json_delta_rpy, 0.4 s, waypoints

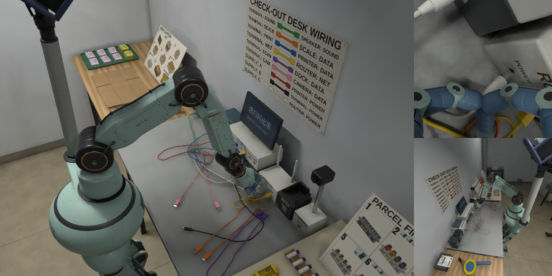R 555 -141 30, 51 -4 -86, 36 -90 26, 1, tips 0 -9 133, 7 3 130, -7 6 134. Base. Camera -78 -919 1112, 36 68 -63, 88 -47 0

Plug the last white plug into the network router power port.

{"arm": {"position": {"x": 9.2, "y": -0.4, "z": -0.1}, "rotation": {"roll": -0.1, "pitch": -0.7, "yaw": -0.2}, "grip": 0.00, "thumb": {"thumb_x": 0.0, "thumb_y": 6.1, "thumb_z": -4.1}, "index": {"index_x": -3.5, "index_y": -1.5, "index_z": -1.8}, "middle": {"middle_x": 8.5, "middle_y": -7.5, "middle_z": -7.6}}, "base": {"forward": 0.2, "left": 0.0, "turn_left": 0.0}}
